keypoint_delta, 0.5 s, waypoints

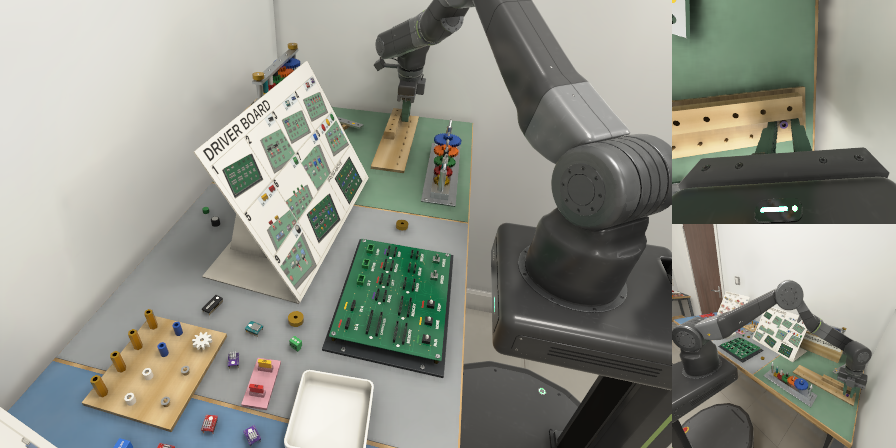R 209 549 1218, 3 99 13, 25 -14 96, 19. Camera 1372, 0 62 79, 100 -1 0

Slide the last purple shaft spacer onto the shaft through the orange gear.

R500500500504498518495503482
